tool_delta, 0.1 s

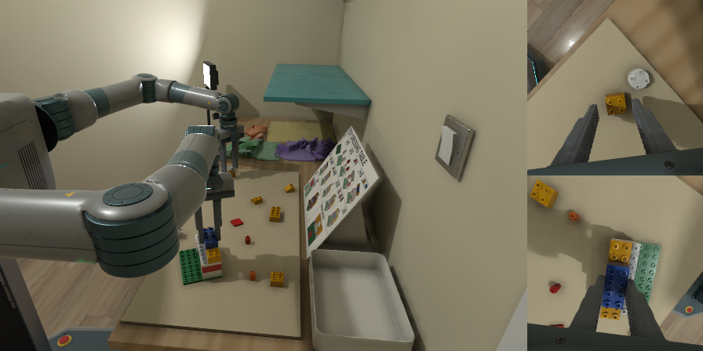R -131 509 687, 0 100 0, -95 0 -31, 31. L -129 549 1206, 0 100 0, 65 0 76, 51. Base. Camera 1384, 1 44 90, 100 -2 0

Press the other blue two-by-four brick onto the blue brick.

R500500502500500500469 L499501520500500500500 B500500500
